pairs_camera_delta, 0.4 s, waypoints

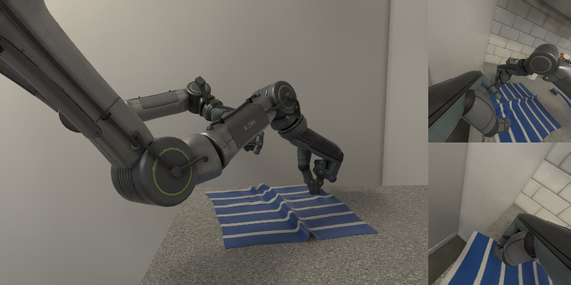R 242 107 869, 3 95 32, 99 -6 9, 0, tips 17 49 148, 20 59 149, 8 54 74, -12 51 67, -26 50 60. L 72 17 913, 3 76 -64, -100 5 1, 30, tips 18 -22 148, 18 -89 149, 7 -52 88, -12 -48 79, -25 -46 71. Camera 309, -5 -98 -20

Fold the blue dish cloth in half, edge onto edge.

R: position x=-11 y=-19 z=-7 rotation rx=-0.1 ry=+0.1 rz=-0.1 thumb thumb_x=+3 thumb_y=+17 thumb_z=-6 index index_x=+3 index_y=-17 index_z=-7 middle middle_x=+0 middle_y=-1 middle_z=+3 ring ring_x=+0 ring_y=-1 ring_z=+2 little little_x=+1 little_y=-1 little_z=+2 | L: position x=+1 y=+0 z=+0 grip=+1 thumb thumb_x=+0 thumb_y=+0 thumb_z=+0 index index_x=+0 index_y=+0 index_z=+0 middle middle_x=+0 middle_y=+0 middle_z=+0 ring ring_x=+0 ring_y=+0 ring_z=+0 little little_x=+0 little_y=+0 little_z=+1
